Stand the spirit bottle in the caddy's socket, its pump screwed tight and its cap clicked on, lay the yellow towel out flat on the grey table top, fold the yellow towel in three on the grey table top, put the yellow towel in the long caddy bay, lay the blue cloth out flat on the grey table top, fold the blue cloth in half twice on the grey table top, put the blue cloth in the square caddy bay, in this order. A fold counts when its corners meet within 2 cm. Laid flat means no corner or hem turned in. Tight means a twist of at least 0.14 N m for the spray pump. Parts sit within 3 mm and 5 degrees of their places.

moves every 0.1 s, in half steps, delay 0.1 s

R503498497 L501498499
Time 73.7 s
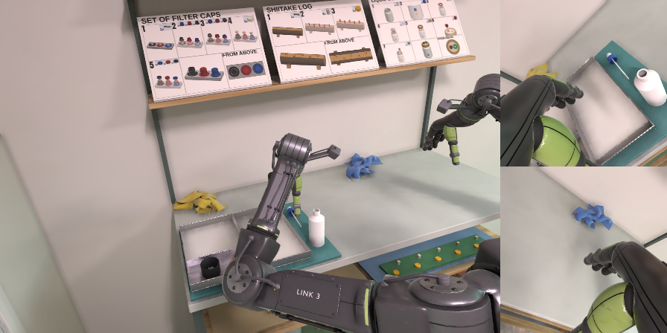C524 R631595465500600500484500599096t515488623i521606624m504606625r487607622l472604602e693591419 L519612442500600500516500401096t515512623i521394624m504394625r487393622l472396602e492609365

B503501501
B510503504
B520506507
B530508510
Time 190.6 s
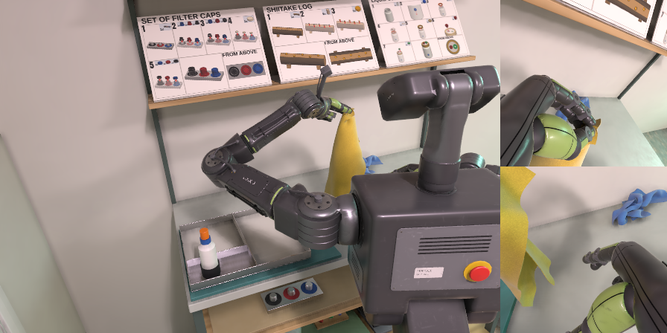C524 R610631486421561503504500600096t515488623i524606624m507606625r490540569l479538563e704629415 L575569505588543519521500402000t517454622i522445625m506445624r490457556l478458551e474585449

R499498501t500504501i500498501m500498500r500500497l500501497 L500498497501498499500
R498500507500500503500t500508502i500496501m500496500r500500497l500501497 L501496499501496499500
R498502516500500506500t500503501i500498501m500498500r500500499 L504494501500492500500
R495504521500500508500i500499500m500498500 L507492502500488500500
R495506527501500510500t500502501i500498501 L511492503500484500500
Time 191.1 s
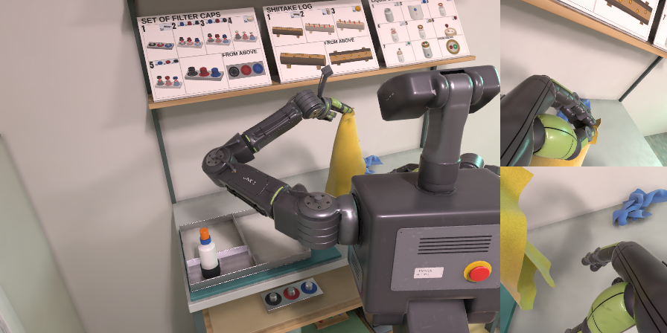C524 R610632488420560503504500600095t515493624i524603625m507603625r490540566l479539559e703630416 L575568505588543522524501403000t517454622i522445625m506445624r490457556l478458551e474585450

R494506531501498510500t500512502i499493501m500495500r500500498l500500499 L511492503500482500500
R495506532501498510500t500504500i500495500r499500500l500500501 L513490504500482500500
R495504532500500511500m500495500r500500501l500500501 L513490504500480500500
R495506532500500511500i500498499m500495500r500500501 L514490503500480500500
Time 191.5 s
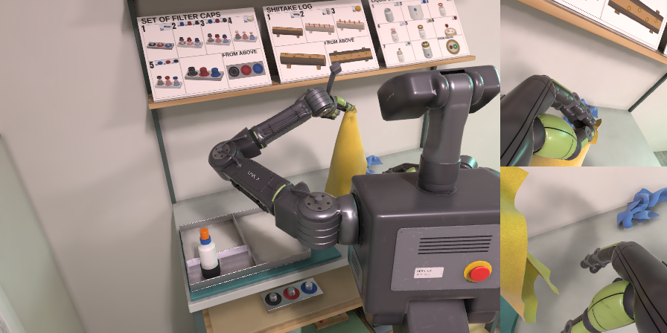C524 R609633495415553502503500600084t515499626i523597626m507599625r490540565l479539559e700633418 L577567507584543533536500407000t517455622i522445625m506444625r490457556l478458551e479581453

R494504531501500510500i500496500m500495500 L514490500500482500500
R495506530501500510500t500506499i500495500m500495500 L513490502500482500500
R497506531500500511500t500503500i500499500m500499500 L513492504500482500500
R495506532500500511500t500507501i500494501m500494500r500500498l501500498 L511492506500480500500
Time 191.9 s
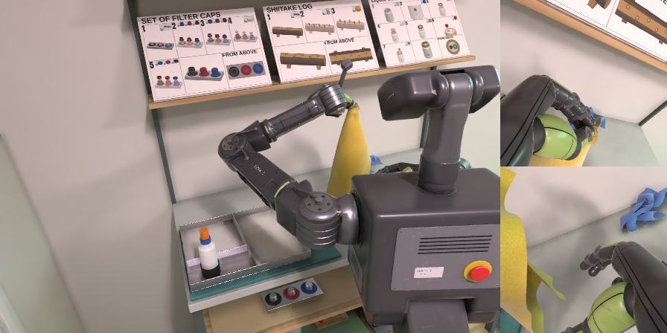C524 R608635503411546502502500600079t515499625i524593625m506593625r490540566l478539560e697635421 L580565509579543544549500413000t517455622i522445625m506445625r490457556l478458551e486577457

R494506534501500510500t500502500i500495500m500495500r500500499l501500500 L511492506500480500500
R494506531501500510500t500507499m500495500r500500501 L511490503500482500500
R494506528501500510500i500497500m500496500r500500501l500500501 L510490502500484500500t503473485
R495504524501500510500t500501499i500496500m500495500 L508492500500486500500i498516493
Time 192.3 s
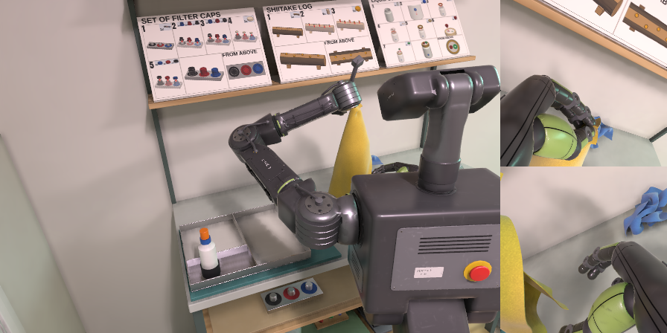C524 R607636510408539501502500600067t515505625i524588626m506588625r490540566l479539560e693638424 L583564511572543554560500420000t517455622i522445625m506445625r490457556l478458551e494573460

R497502517t500503500i500496500 L506494500500490500500
R498500510500500503500t500509500i500496500m500496500r500500499l500500499 L503494500500492500500
Rt500503500i500499500m500499500r500501500 Le504492501
Rt500508499i500495499m500496499r500500499 L499498499m498515491
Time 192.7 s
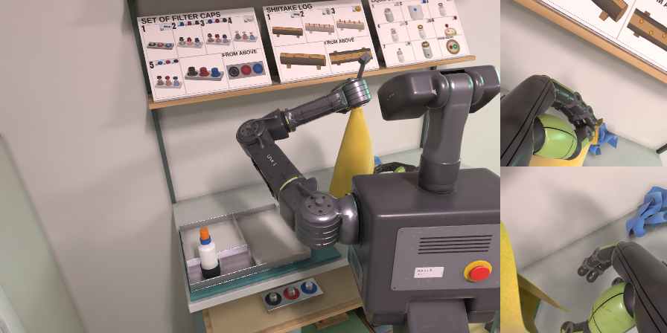C524 R606637514406535501501500600057t515511625i523583626m506583625r490540566l479539560e690640426 L584563512567543560567500425000t518455622i525446625m507444625r490457556l478458551e499570462

Rt500497500i500501500m500501500r500500501
Ri500501500l500500501 L497500497
R499498499 Lm502513493
hold
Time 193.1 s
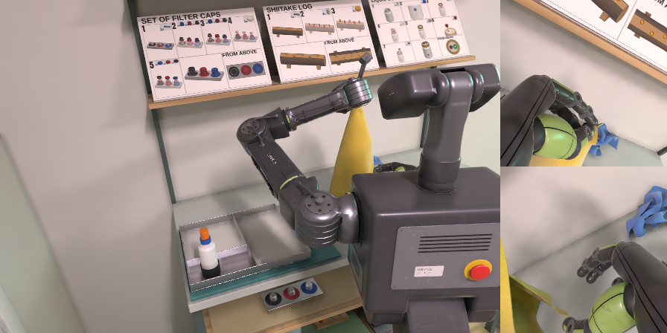C524 R606637515406534501501500600055t515512624i524582625m506582625r490540566l479539559e690639426 L584563512567543561567500426000t517454622i525445625m502447623r490457556l478458551e499570462

L496500496
L494500497
Rr500500499
hold
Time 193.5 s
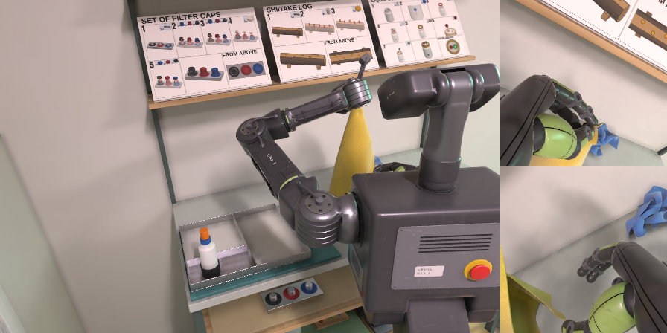C524 R606637515406534501501500600057t515511624i523583625m506583625r490540567l478539560e690639426 L584563512567543560567500426000t517454622i525445625m503447623r490457556l478458551e498570462

hold
hold
hold
hold
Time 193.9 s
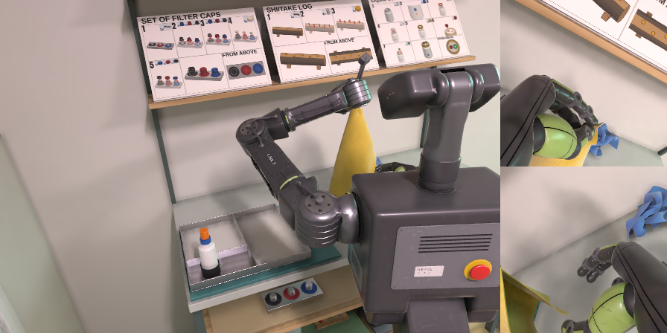C524 R606637515406534501501500600057t515511625i523583625m506583625r490540566l478539560e690639426 L584563512567543560567500426000t517454622i525445625m503447623r490457556l478458551e498570462

hold
hold
hold
hold
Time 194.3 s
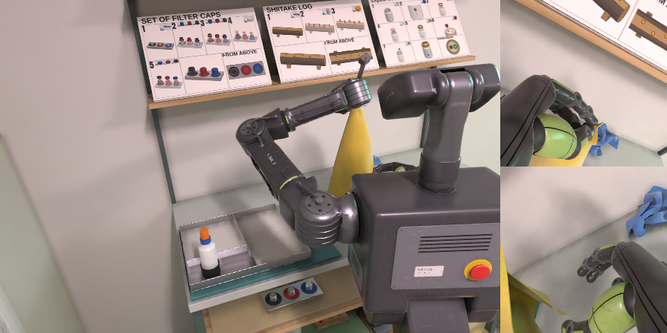C524 R606637515406534501501500600057t515511625i523583625m506583625r490540566l478539560e690639426 L584563512567543560567500426000t517454622i525445625m503447623r490457556l478458551e498570462

hold
hold
hold
hold
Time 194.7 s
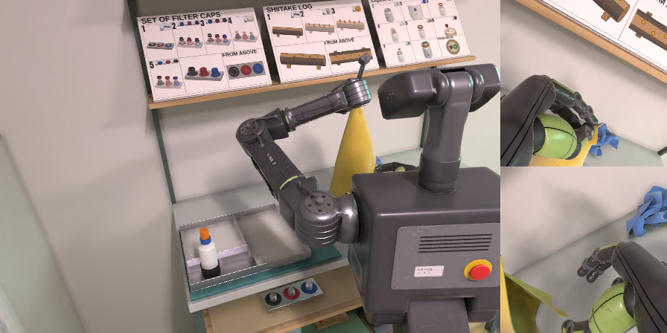C524 R606637515406534501501500600057t515511625i523583625m506583625r490540566l478539560e690639426 L584563512567543560567500426000t517454622i525446625m503447623r490457556l478458551e498570462

hold
hold
hold
hold
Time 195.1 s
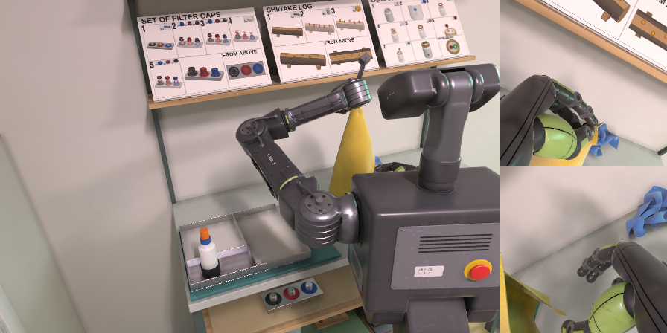C524 R606637515406534501501500600057t515511625i523583625m506583625r490540566l478539560e690639426 L584563512567543560567500426000t517454622i525446625m503447623r490457556l478458551e498570462

hold
hold
hold
hold
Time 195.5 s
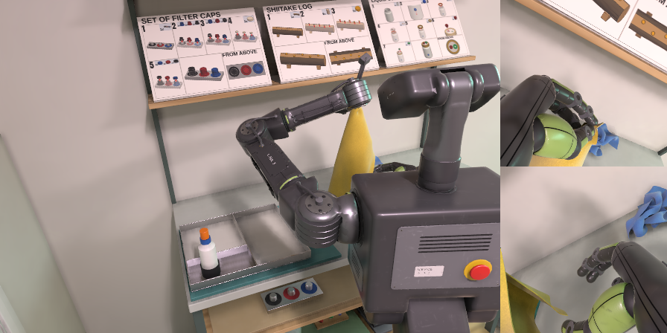C524 R606637515406534501501500600057t515511625i523583625m506583625r490540566l478539560e690639426 L584563512567543560567500426000t517454622i525446625m503447623r490457556l478458551e498570462

hold
hold
R485504493501504504500t500501500i500499500m500499500
R469510488501508507500
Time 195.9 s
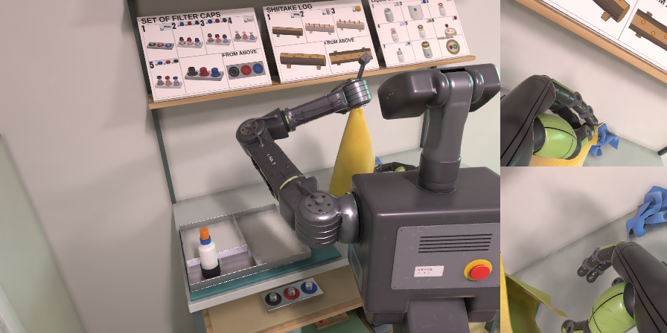C524 R606637515406534502502500600057t515511625i523583625m506583625r490540566l478539560e690639426 L584563512567543560567500426000t517454622i525446625m503447623r490457556l478458551e498570462

R456516487501512510500t500506500i500497500m500497500l501500499
R451516486500514511500t500504500i500496500m500496500l501500500
R445514489500510508500t500510499i500495500m500495499r500500499l500500499
R446512493501506504500t500503500m500496500r500500501l500501500
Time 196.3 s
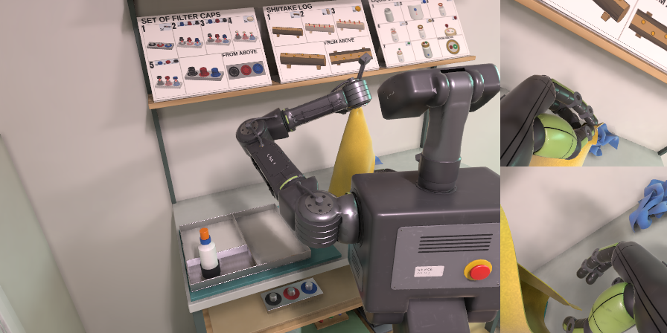C524 R596641512404527510510500599049t515515625i523579625m506579625r490540566l479539560e685646424 L584563512567543560567500426000t517454622i525446625m503447623r490457556l478458551e498570462

R452510499t500508499i500496499m500496499r500500499l500500499
R462506504t500499500i500499500m500500501r500500501l500500501
R479502504t500498500
Rm500501500
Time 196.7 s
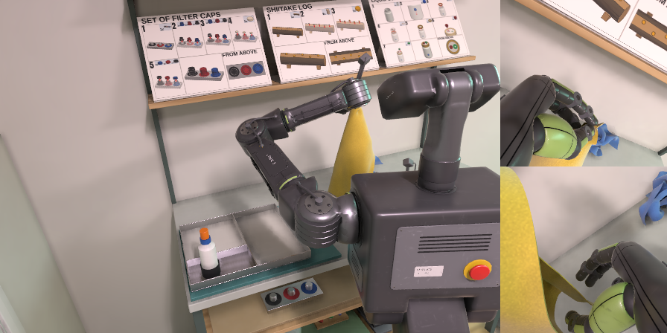C524 R587643513404526511512500599040t515520624i523576625m506576625r490540566l479539560e676652425 L583563512567543560567500426000t517454622i525446625m503447623r490457556l478458551e498570462

hold
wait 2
Rt500505500i500495500m500496500
hold
Ri500495500m500496500
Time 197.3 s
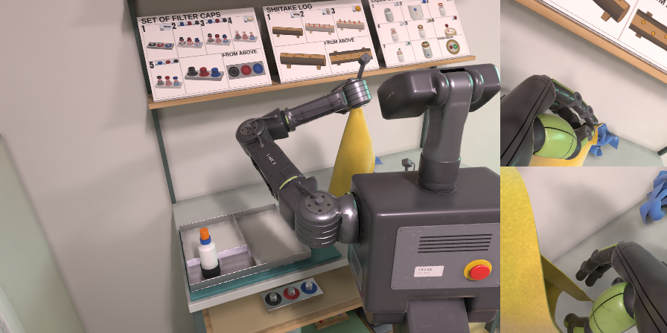C524 R587643513404526512512500599041t515519624i523575625m506576625r490540566l478539560e675653425 L584563512567543560567500426000t517454622i525446625m503447623r490457556l478458551e498570462

Rt500504500i500495500m500496500
Ri500495500m500496500
Rt500503500i500495500m500496500
Rt500503500i500495500m500496500
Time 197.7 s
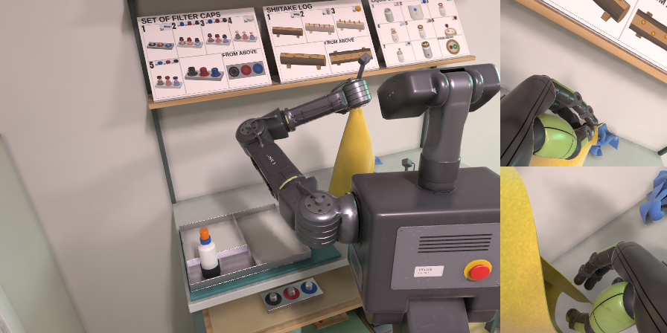C524 R587643513404526512512500599029t515524624i524568625m506570625r490540566l478539560e675653425 L584563512567543560567500426000t517454622i525446625m503447623r490457556l478458551e498570462

Rt500504500i500495500m500496500
Rt500504500i500495500m500496500
Rt500504500i500495500m500496500
Rt500504500i500495500m500496500
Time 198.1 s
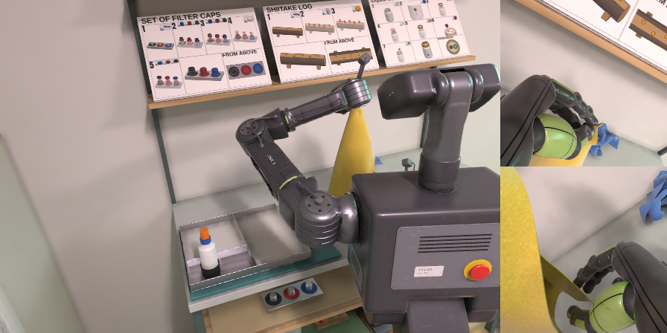C524 R587643513404526512512500599020t515528624i524562626m506565625r490540566l478539560e675653425 L584563512567543560567500426000t517454622i525446625m503447623r490457556l478458551e498570462

Rt500504500i500494500m500496500
Rt500504500i500494500m500496500
Rt499504500i500494500m500496500
Rt499504500m500495500
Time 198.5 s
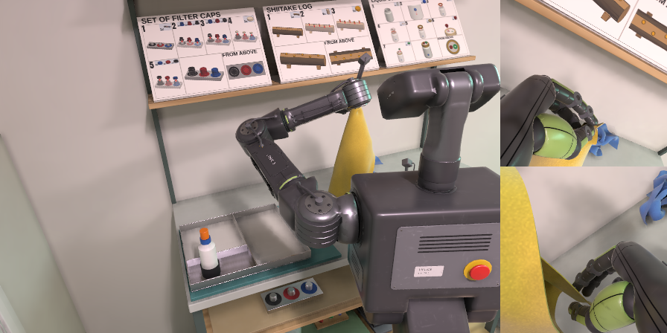C524 R587643513404526512512500599009t516533624i524555626m506560625r490540566l478539560e675653425 L584563512567543560567500426000t517454622i525446625m503447623r490457556l478458551e498570462

Rt500504500i500497499m500495500
Rt500504500i500495498m500495500
Rt500505500m500495500
Rt500506500m500495500
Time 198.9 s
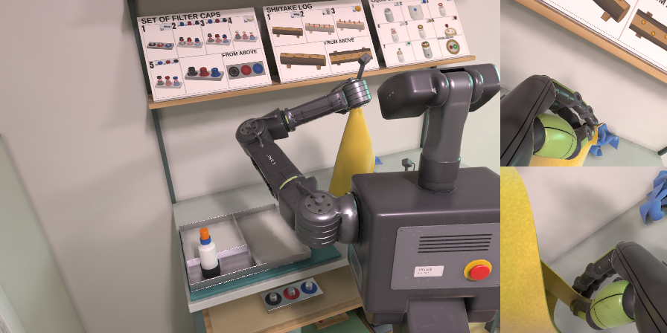C524 R587643513404526512512500599001t515537625i524551625m506555626r490540566l478539560e675653425 L584563512567543560567500426000t517454622i525446625m503447623r490457556l478458551e498570462

Rt500502499i499496499m500494499
Rt501507498i498498500m500496498
Rt502521493i496492497m499491495r500500498l501500498
Rt504534486i495487494m498487492r500500497l501500497
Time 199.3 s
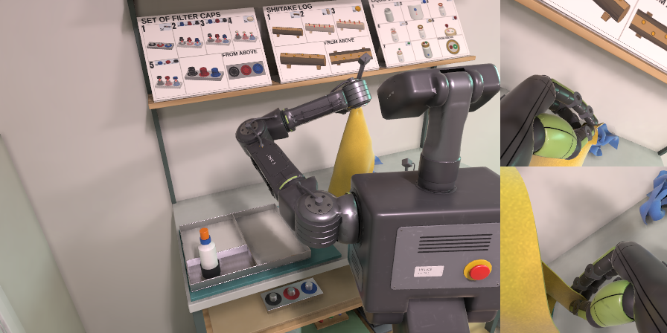C524 R587643513404526512512500599000t515535625i525550626m507551626r490540566l478539560e675653425 L584563512567543560567500426000t517454622i525446625m503447623r490457556l478458551e498570462

Rt505539481i495483492m498484491r500500497
Ri496481491r500500497l501500497
Ri496481491r500500497
R497498497t505538481m498484490r500500497l500500498
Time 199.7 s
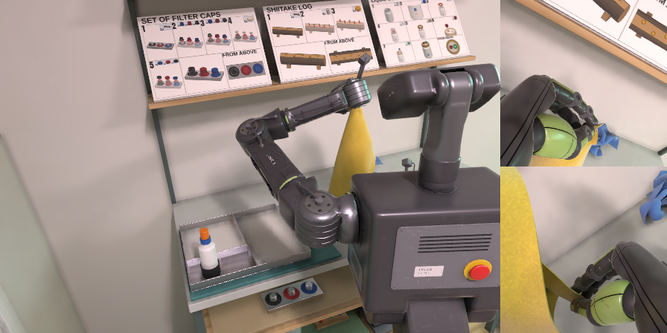C524 R587643513404526512512500599000t514537625i524552626m506550625r490540563l479539557e675653425 L584563512567543560567500426000t517454622i525446625m503447623r490457556l478458551e498570462

Rr500500497l500500498
Rl500500498
Rr500501497l500501498
Rl500501498
Rl500501498
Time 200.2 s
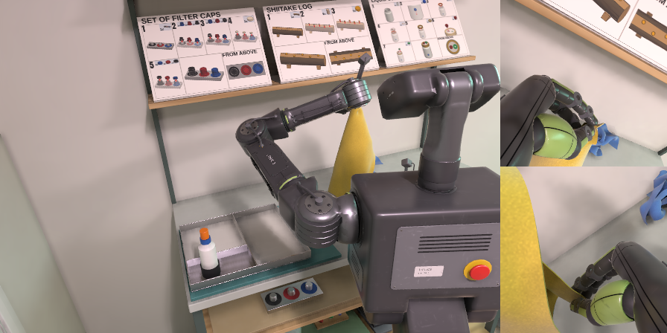C524 R587643513404526512512500599000t514537625i523552626m507550625r490540558l479540553e675653425 L584563512567543560567500426000t517454622i525446625m503447623r490457556l478458551e498570462

Rr499501499
Rl500501499
Rr500501499
Rr500501499
Rr500501499
Rr500502499
hold
hold
hold
hold
hold
hold
hold
hold
hold
hold
Ri495481491
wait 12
R501498499 L500498497501502501500
R504496501500500497500 L497498497501506504500
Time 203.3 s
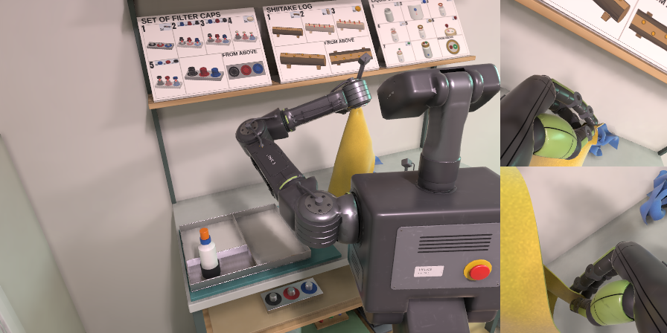C524 R587643513404526512512500599000t515537625i525551626m507550625r490543556l478541551e675653425 L584563512567543560567500426000t517454622i525446625m503447623r490457556l478458551e498570462

R507494507502502493500 L494496500503510509500
R511492511500502489500 L491496503503516511500
R517490514500500486500 L490498504504522516500
R520488517500500483500 L489502505504526518500
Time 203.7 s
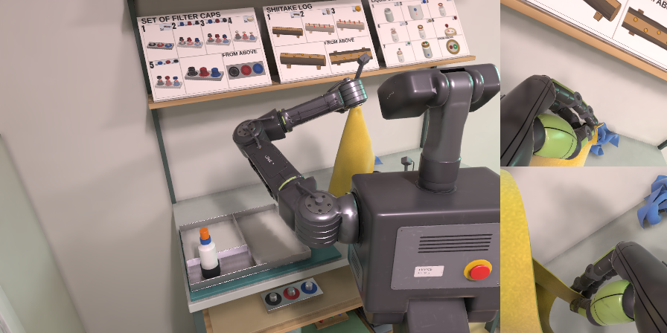C524 R588642515406530512513499599000t515537625i525551626m507550625r490543556l478541551e676651427 L583563512569546556561505421000t517454622i525446625m503447623r490457556l478458551e495571461

R524484519502502482500 L487504507505528520500
R525482517503502480500 L486504508507528521500e464510482
R525482515503502480500 L486504508507528521500
R525482515502502482500 L486506505504530521500
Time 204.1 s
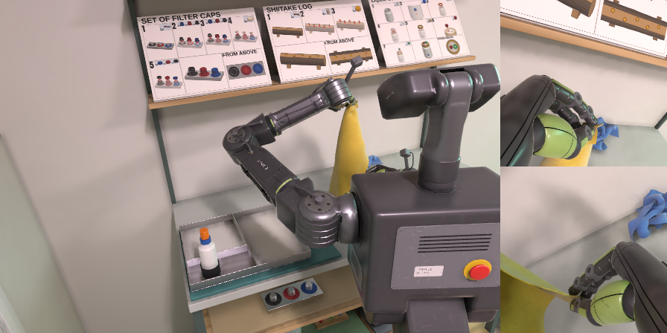C524 R593640519411543514513496599000t515537625i525551626m507550625r490543556l478541551e679646431 L580565514571555544543516411000t517453622i525446625m503447623r490457556l478458551e488573458

R525484512502502482500 L486508505504530521500
R525484509502502482500 L486510505505528523500i495515493
R525482506502502482500 L487510507505528523500
R527482505500500480500 L484510507507530521500
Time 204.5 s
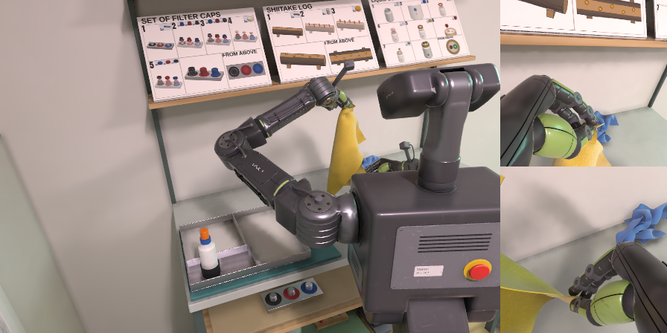C524 R599638522417554516514493599000t515537625i525551626m507550625r490543556l478541551e682640435 L577567515569565530519524405000t517453621i525446625m503447623r490457556l478458551e483576455

R527482502502500479500 L484510507505530520500
R525480500502502479500 L482512507505528520500
R525476500502502479500 L482516507507528521500
R528474500503502477500 L480522508505528523500
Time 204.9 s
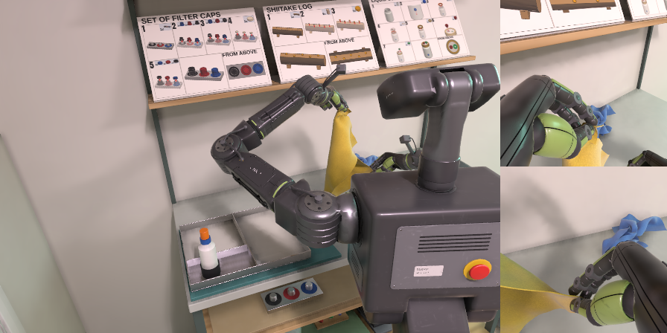C524 R605635523427566517514490599000t515537625i525551626m507550625r490543556l478541551e685634437 L574571517564575518494528404000t517453621i525445625m503447623r490457556l478458551e480578454

R531474501503502477500 L480526508505530523500
R530476499502502479500 L480530508505530523500e499508501
R527476499500502477500 L480530508505528523500
R525474498502502476500 L482530507507528521500
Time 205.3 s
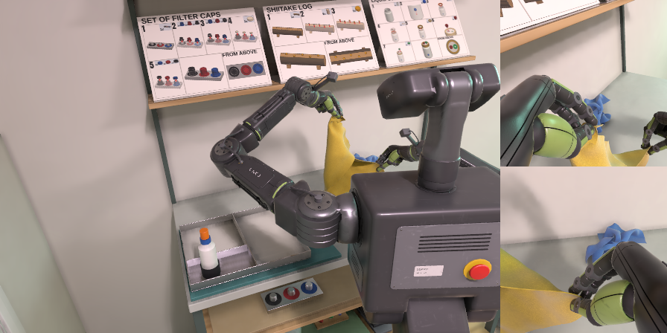C524 R612630524439577519513486598000t515537625i525551626m507550625r490543556l478541551e687628439 L569577519553584509469529409000t517452621i525445625m503447623r490457556l478458551e480580454

R523472498502502479500 L482532507507530521500
R521470496502500479500 L480534505505530523500
R520470497502500476500 L480534505505528523500
R518470496503502475500 L480536505504528521500t502476486
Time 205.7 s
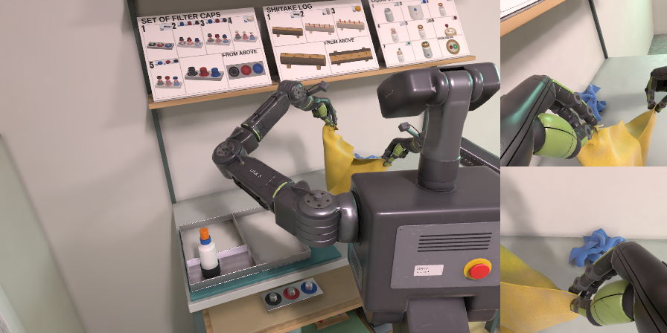C524 R618625524453586521512483598000t515537625i525551626m507550625r490543556l478541551e689621441 L564585520540592502446526420000t517452621i525445625m503447623r490457556l478458551e481582455

R516468496502502473500 L479538507504530521500
R514468495502502473500 L479540507505530523500
R516468493503502472500 L480544508505528523500
R514468492503502472500 L480544508505528523500
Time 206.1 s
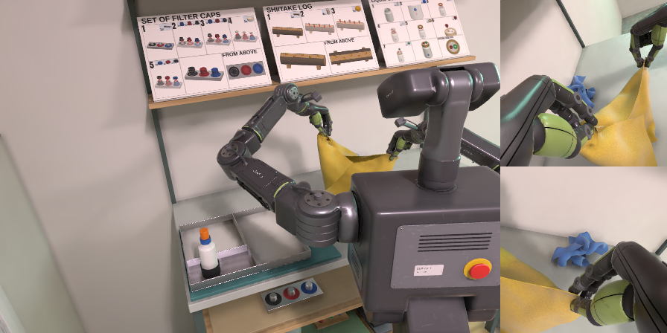C524 R622619524471593523510479597000t515537625i525551626m507550625r490543556l478541551e688614445 L559594522525597498426517435000t517452621i525445625m503447623r490457556l478458551e484585458

R513466493503502472500 L482544507507528521500
R510468493502502473500 L482542507505526520500
R509470492500502477500 L484540507504524518500
R506476492502502482500 L489532505504520516500
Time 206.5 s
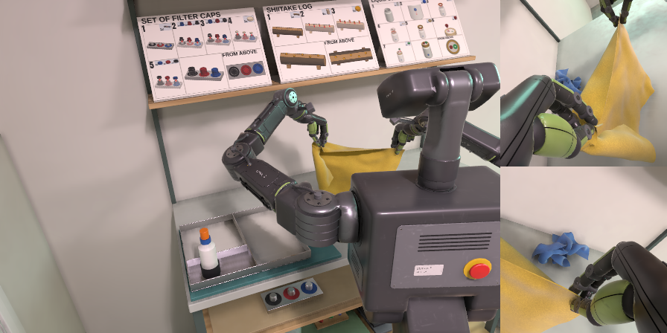C524 R626613523491596525506476597000t514537625i525551626m507550625r490543556l478541551e686607448 L554604524509600498413507452000t517452621i525445625m503447623r490457556l478458551e487587460

R504482493502502487500e489490511 L490522504503514511500
R503490494500502492500 L494510500e506496503
hold
L497496497501500501500
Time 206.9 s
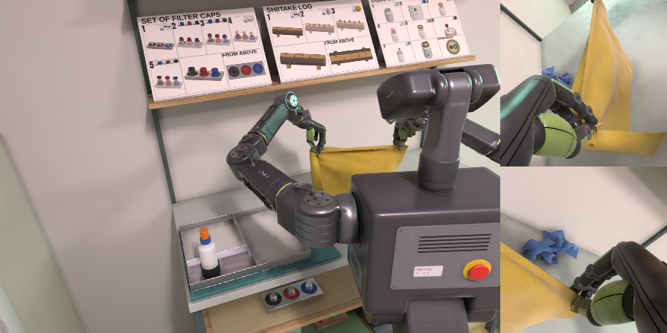C524 R627609522501597525505475597000t514537625i525551626m507550625r490543556l478541551e685604450 L552610526501600499408500462000t517452621i525445625m503447623r490457556l478458551e489588461

hold
hold
hold
L499496499
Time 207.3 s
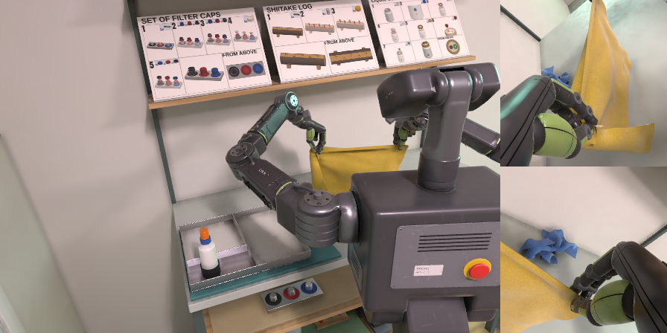C524 R627609522502597526505474597000t514537625i525551626m507550625r490543556l478541551e685603450 L552609526500600500407500462000t517452621i525445625m503447623r490457556l478458551e489587461

hold
hold
hold
hold
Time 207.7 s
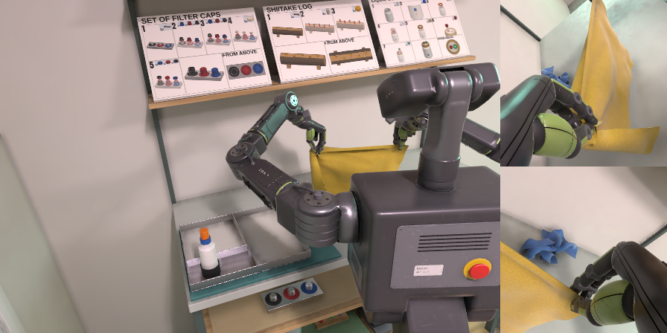C524 R627609522502597525505474597000t514537625i525551626m507550625r490543556l478541551e685603450 L552609526500600500407500462000t517452621i525445625m503447623r490457556l478458551e489587461

hold
hold
hold
hold
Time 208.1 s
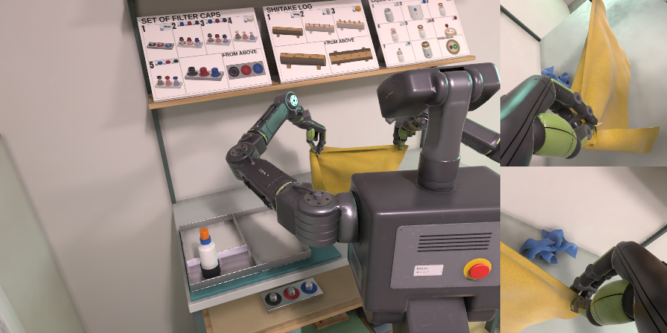C524 R627609522502597525505474597000t514537625i525551626m507550625r490543556l478541551e685603450 L552609526500600500407500462000t517452621i525445625m503447623r490457556l478458551e489587461

hold
hold
hold
hold
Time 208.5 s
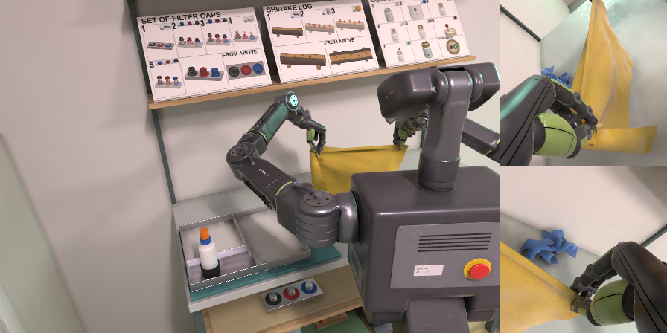C524 R627609522502597525505474597000t514537625i525551626m507550625r490543556l478541551e685603450 L552609526500600500407500462000t517452621i525445625m503447623r490457556l478458551e489587461

hold
hold
hold
hold
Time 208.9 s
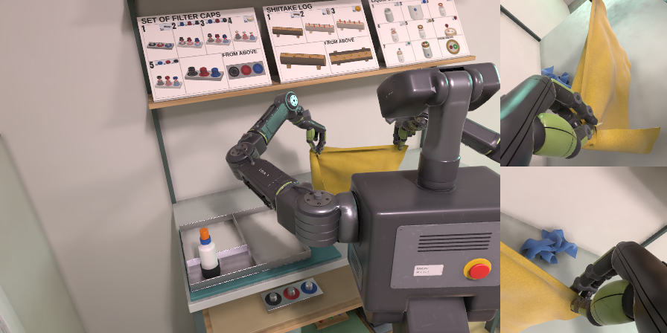C524 R627609522502597525505474597000t514537625i525551626m507550625r490543556l478541551e685603450 L552609526500600500407500462000t517452621i525445625m503447623r490457556l478458551e489587461

hold
hold
hold
hold
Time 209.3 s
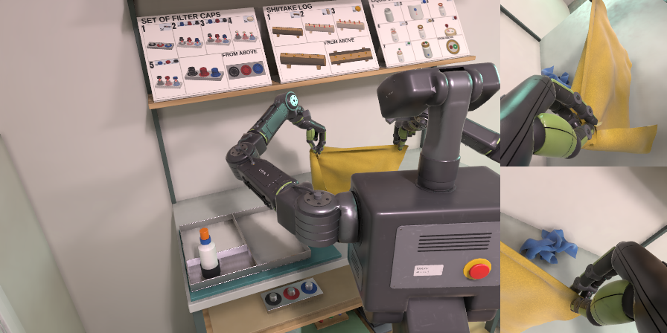C524 R627609522502597525505474597000t514537625i525551626m507550625r490543556l478541551e685603450 L552609526500600500407500462000t517452621i525445625m503447623r490457556l478458551e489587461

hold
hold
hold
hold
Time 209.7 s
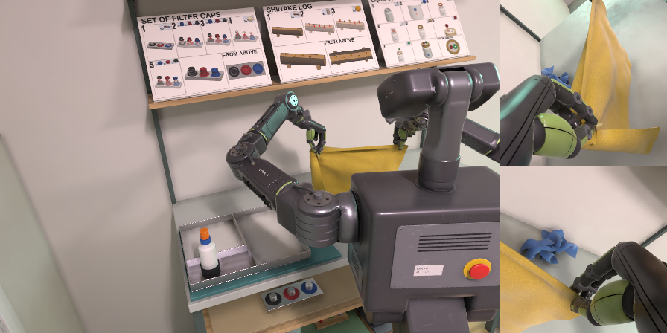C524 R627609522502597525505474597000t514537625i525551626m507550625r490543556l478541551e685603450 L552609526500600500407500462000t517452621i525445625m503447623r490457556l478458551e489587461

hold
hold
hold
hold
hold
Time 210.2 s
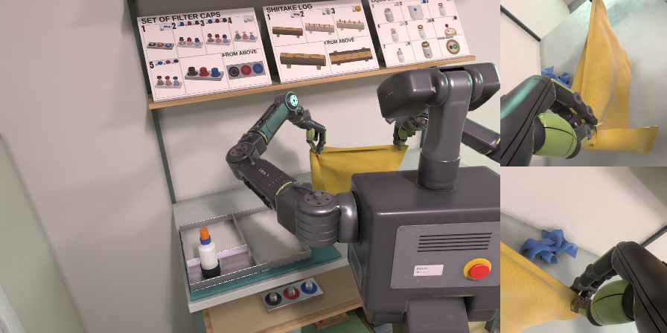C524 R627609522502597525505474597000t514537625i525551626m507550625r490543556l478541551e685603450 L552609526500600500407500462000t517452621i525445625m503447623r490457556l478458551e489587461

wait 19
B500499501
B502492507
B504481518
B507468530
B510457540
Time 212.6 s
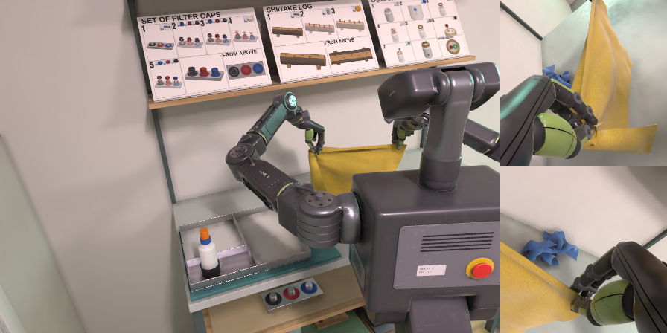C524 R626609523502597526502474597000t514537625i525551626m507550625r490543556l478541551e686603453 L551609525501600500408501460000t517452621i525445625m503447623r490457556l478458551e491587460

B512449548
B514444552
B514443554
B514445552
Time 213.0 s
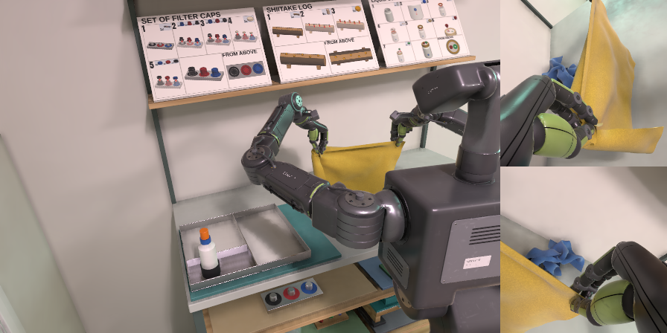C524 R629609532497597525490474596000t515537625i525551626m507550625r490543556l478541551e697603471 L554609524500600500415500448000t517452621i525445625m503447623r490457556l478458551e502587451

B512450548
B510457540
B507467531
B505480519
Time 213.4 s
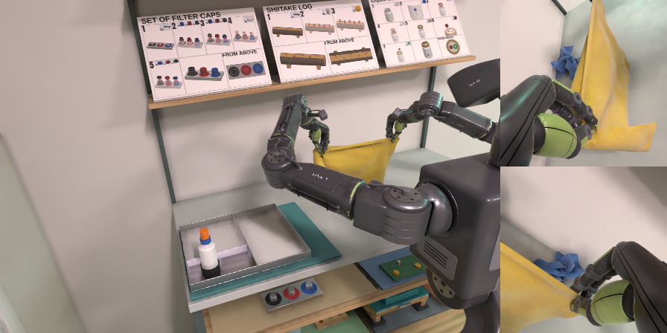C524 R629610543494597525476475594000t515537625i525551626m507550625r490543556l478541551e704603491 L556609524500600499423500436000t517452621i525445625m503447623r490457556l478458551e515587443

B502492508
hold
hold
hold
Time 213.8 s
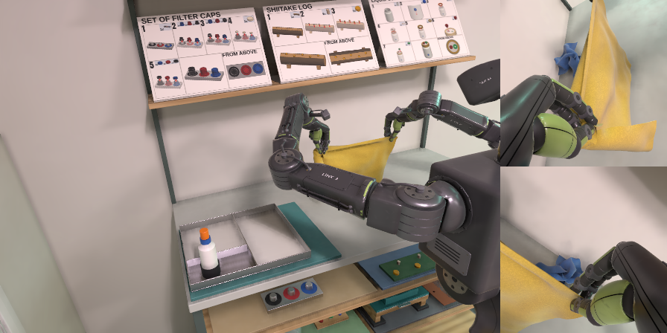C524 R628609545493597524473475593000t515537625i525551626m507550625r490543556l478541551e705603497 L555609524500600500425500433000t517452621i525445625m503447623r490457556l478458551e517587441

hold
hold
hold
hold
